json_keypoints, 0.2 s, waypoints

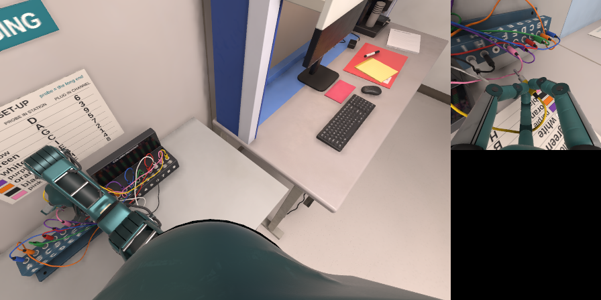R 425 451 1078, 3 71 -71, 6 70 71, 3, tips 0 -3 147, 11 7 151, -11 7 152. Base. Camera 100 -14 1708, 55 -11 -83, -20 -98 0
{"arm": {"points": [421.9, 366.1, 1162.6, 424.8, 442.9, 1069.7, 426.1, 458.9, 1085.8], "thumb": [0.0, -2.7, 146.9], "index": [11.5, 6.6, 151.2], "middle": [-11.4, 6.6, 151.7]}, "base": [0.0, 0.0, 0.000]}

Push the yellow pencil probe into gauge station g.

{"arm": {"points": [416.7, 362.1, 1134.6, 414.6, 433.4, 1037.5, 415.3, 448.5, 1050.6], "thumb": [0.0, -1.0, 146.2], "index": [-4.5, -3.4, 141.2], "middle": [4.6, -2.4, 142.0]}, "base": [-1.1, 0.0, 0.000]}
